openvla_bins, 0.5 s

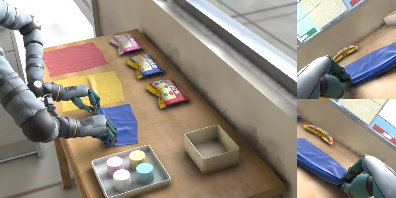R -127 125 1572, 45 59 67, 80 -60 -1, 0, tips 16 39 125, 22 50 126, 5 47 125, -13 47 122, -28 49 109. L -189 42 1716, 53 69 49, -79 61 0, 0, tips 13 -47 122, 22 -47 124, 4 -50 126, -12 -50 122, -28 -51 109. Camera 940, -6 -85 -52

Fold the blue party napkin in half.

125 130 127 128 128 128 11 124 100 140 130 149 134 127 142 131 128 136 128 128 135 128 125 129 128 128 128 128 10 127 144 132 129 116 131 127 118 130 128 123 128 128 124 128
